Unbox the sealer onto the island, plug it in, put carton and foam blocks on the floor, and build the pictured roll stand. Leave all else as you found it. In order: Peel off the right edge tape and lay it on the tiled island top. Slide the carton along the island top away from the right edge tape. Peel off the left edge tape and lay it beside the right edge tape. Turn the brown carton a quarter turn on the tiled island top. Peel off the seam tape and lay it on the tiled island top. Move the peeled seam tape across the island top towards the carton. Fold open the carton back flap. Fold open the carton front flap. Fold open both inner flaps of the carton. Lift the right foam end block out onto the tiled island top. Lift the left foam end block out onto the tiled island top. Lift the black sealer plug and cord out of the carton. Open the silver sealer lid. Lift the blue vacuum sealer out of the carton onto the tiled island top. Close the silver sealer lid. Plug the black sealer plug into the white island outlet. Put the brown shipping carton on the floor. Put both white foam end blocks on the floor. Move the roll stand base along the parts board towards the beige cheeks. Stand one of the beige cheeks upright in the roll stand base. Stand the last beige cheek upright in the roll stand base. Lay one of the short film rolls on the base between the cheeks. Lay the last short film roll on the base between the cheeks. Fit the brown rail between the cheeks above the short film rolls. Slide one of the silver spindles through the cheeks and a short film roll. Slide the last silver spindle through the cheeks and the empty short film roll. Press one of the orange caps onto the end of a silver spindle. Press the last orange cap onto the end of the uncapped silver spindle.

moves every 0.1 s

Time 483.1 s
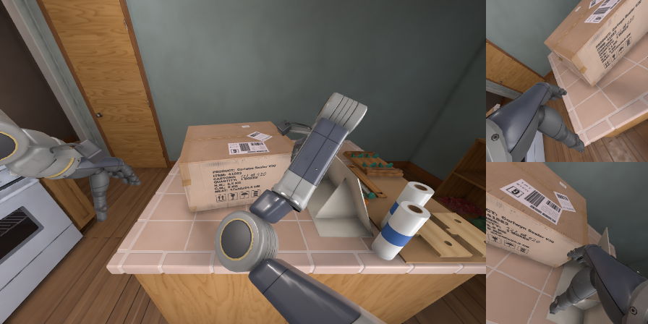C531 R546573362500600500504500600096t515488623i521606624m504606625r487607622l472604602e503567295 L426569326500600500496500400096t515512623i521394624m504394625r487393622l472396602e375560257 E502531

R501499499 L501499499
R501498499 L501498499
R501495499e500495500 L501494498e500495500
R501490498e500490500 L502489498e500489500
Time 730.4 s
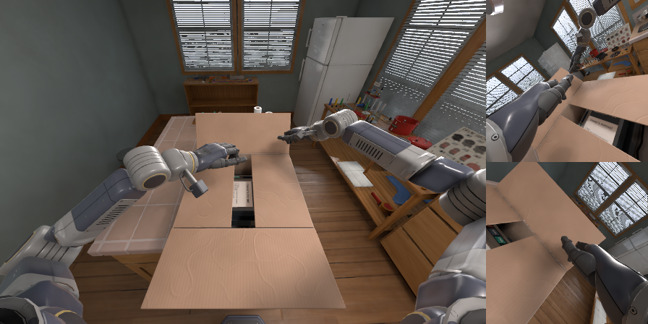C541 R553603389495599513466486593000t564596580i523581605m505586613r487579606l468570592e608560292 L487590344527591532441542431000t565404580i523419605m505416611r487422606l468432591e394595285 E500541

R496500493500497499500 L500503502499503502500
R489503485499492499500 L501511510497508504500
R481506476499487499500 L501519518496513507500
R473509467498482498500 L502525524495518510500
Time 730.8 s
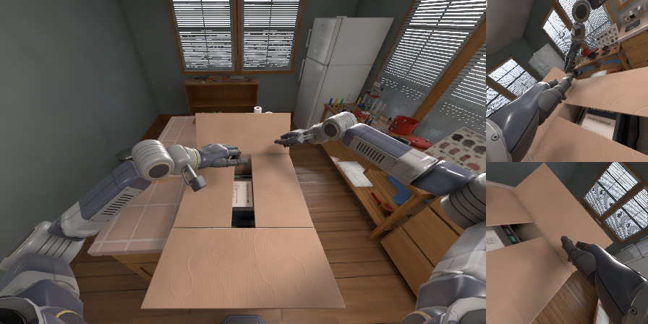C541 R550604385495599512458487590000t564596580i523581605m505584611r487578605l469569592e610562291 L487594347526593527434537435000t565404580i523419605m505416611r487422606l468432591e395592287 E500541

R470510462498479497500e503509496 L502528528494520512500
R469511461498478498500e502508497 L502530529493521512500
R468511460498478498500e498508502 L503531529493521512500
R468511460497478498500e497511503 L503531529493521512500
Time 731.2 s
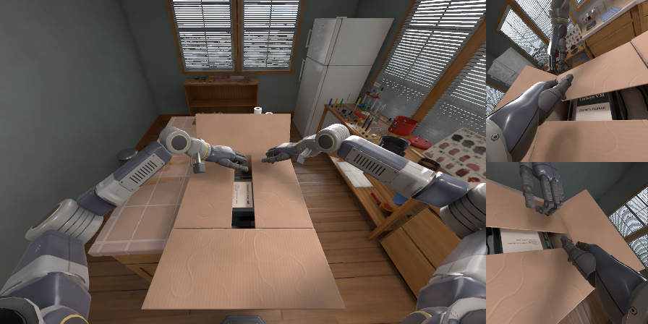C541 R535610366496600508428492569000t564596580i523581605m505584611r487578605l469569592e611566289 L488609361512599509409515460000t565404580i523419605m505416611r487422606l468432591e403586298 E500541

R469510460497477498500e494510506 L502526526495519510500
R469510460498477498500e492508508 L501521520496515508500
R468511460498478497500e490509510 L500514511497509506500
R468510460498479497500e487507513 L500504503500504503500
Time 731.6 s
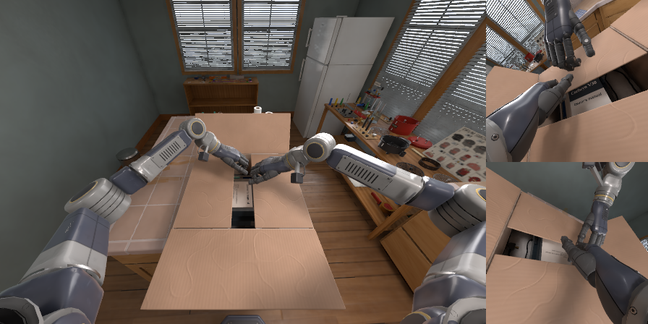C541 R521616348498600503409497540000t564596580i523581605m505584611r487578605l469569592e608570291 L489619369501600499402500482000t565404580i523419605m505416611r487422606l468432591e416582307 E500541

R471509464498481498500e488506512
R477507471498485499500e488505511 L498499499
R486505482498490499500
R494502492 L500500499
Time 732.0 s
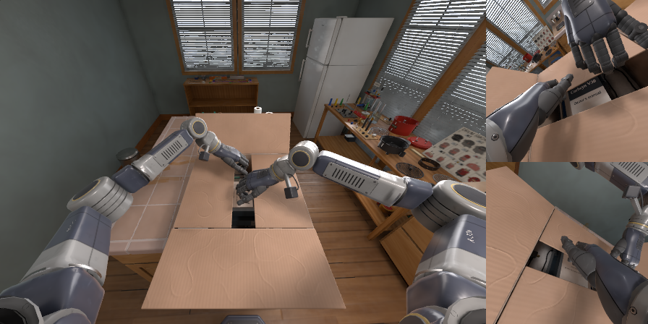C541 R512619337500600501402500519000t564596580i523581605m505584611r487578605l469569592e604571296 L489619370500600500401500483000t565404580i523419605m505416611r487422606l468432591e417581308 E500541

hold
hold
hold
hold
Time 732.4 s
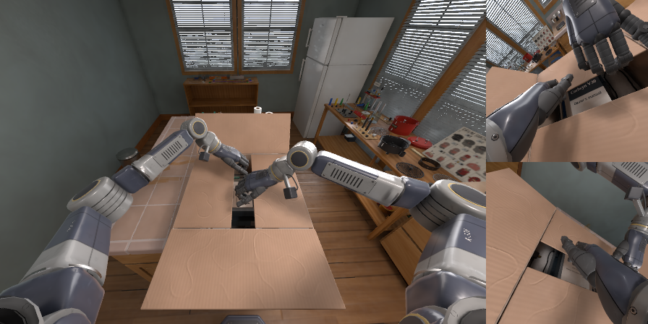C541 R511619336500600500402500517000t564596580i523581605m505584611r487578605l469569592e604571296 L489619370500600500401500483000t565404580i523419605m505416611r487422606l468432591e416582308 E500541

hold
hold
hold
R500500500
L501499499
